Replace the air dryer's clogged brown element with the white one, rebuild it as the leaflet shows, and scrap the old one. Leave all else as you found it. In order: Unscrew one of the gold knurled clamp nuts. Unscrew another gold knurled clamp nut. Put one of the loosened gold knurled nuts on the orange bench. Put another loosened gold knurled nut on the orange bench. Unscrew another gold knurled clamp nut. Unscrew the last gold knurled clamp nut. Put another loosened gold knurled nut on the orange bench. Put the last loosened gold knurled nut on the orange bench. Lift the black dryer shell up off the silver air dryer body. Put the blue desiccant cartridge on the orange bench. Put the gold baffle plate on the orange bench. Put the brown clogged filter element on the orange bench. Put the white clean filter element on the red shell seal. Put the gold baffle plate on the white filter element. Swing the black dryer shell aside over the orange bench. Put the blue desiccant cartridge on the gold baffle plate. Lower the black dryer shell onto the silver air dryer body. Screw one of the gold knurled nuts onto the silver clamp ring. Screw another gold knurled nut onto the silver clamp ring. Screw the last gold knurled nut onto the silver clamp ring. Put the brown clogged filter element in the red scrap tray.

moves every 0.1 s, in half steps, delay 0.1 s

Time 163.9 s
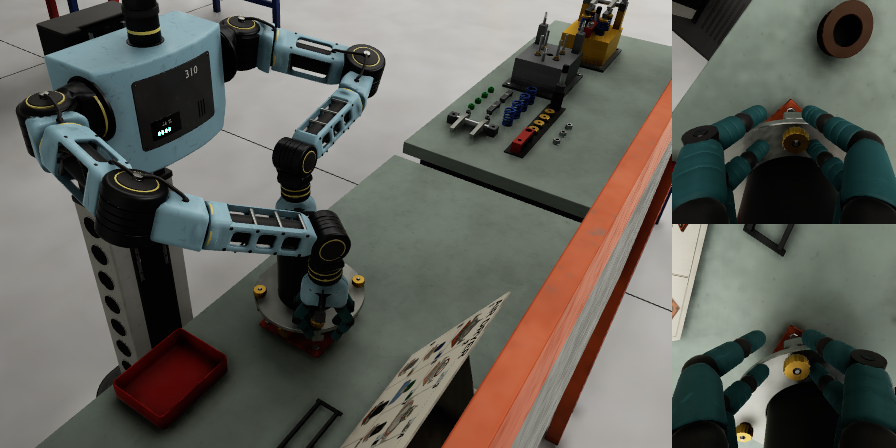C537 R500716449500600505400500507031t518477631i519523631m481530632r481477631e429636429 L485715501501600495598500518030t519523631i519477631m481478631r481528632e517644573

R448498496 L544498522
R461500465m500498500 L522500546r500499500
R479500440 L501500566
R492502426m500501500 L488502577
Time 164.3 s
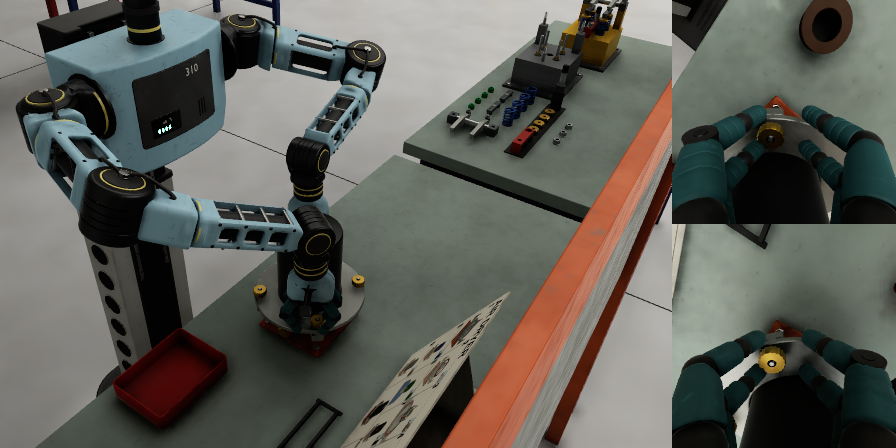C537 R494716449501600505400501507031t518477631i519523631m481522631r481472632e425633425 L491715504501600494598500518030t519523631i519477631m481471632r481522631e518643576

R517502438r500508499 L467500559m500510499
R543500464r500509499 L446500525m500511499
R549500508r500503499 L452498478m500504500
R537500539 L474498448m500501500
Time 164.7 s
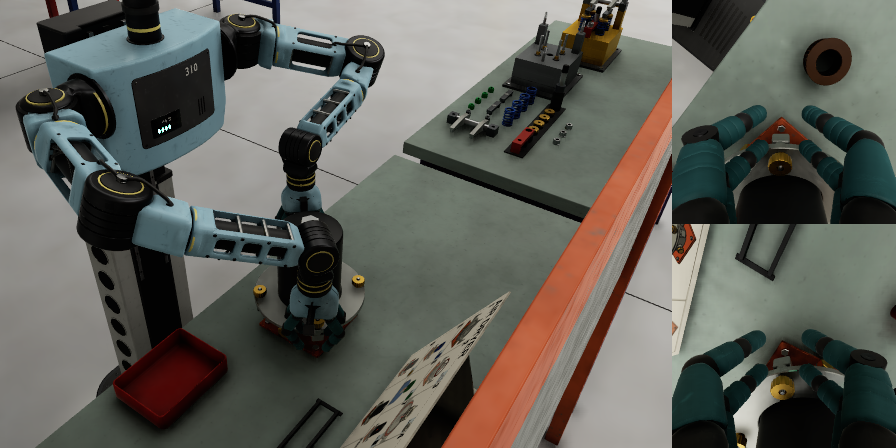C537 R497716440500600506400500507031t518477631i519523631m481523631r481477631e425635425 L486715512501600494598500518030t519523631i519477631m481478631r481523631e517643583

R520500545 L492496451m500498500
R507498532r500499500
Lm500499500
Rm500491499 Lr500492499
